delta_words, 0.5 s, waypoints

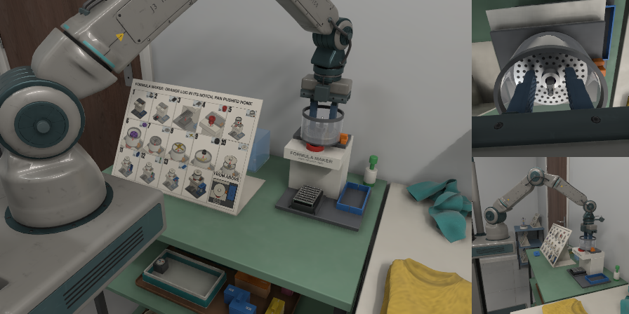R 215 372 862, 0 100 0, 89 0 -46, 34. Base. Camera 582, 0 47 88, 100 0 0

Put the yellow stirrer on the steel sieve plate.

R left 16 up 73 away 24 ccw 1 open 3 B500500500
